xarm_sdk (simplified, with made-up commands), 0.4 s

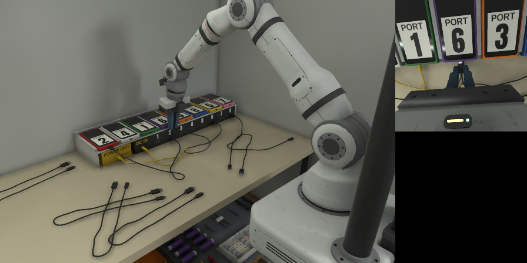R 695 31 79, 18 0 -98, 3 -100 0, 11. Base. Camera -250 708 600, 69 -58 -43, -65 -76 0
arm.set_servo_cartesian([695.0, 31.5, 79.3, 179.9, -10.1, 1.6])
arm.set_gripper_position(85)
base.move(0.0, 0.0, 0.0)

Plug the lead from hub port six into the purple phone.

arm.set_servo_cartesian([700.6, 31.8, 79.1, 179.9, -10.4, 1.7])
arm.set_gripper_position(0)
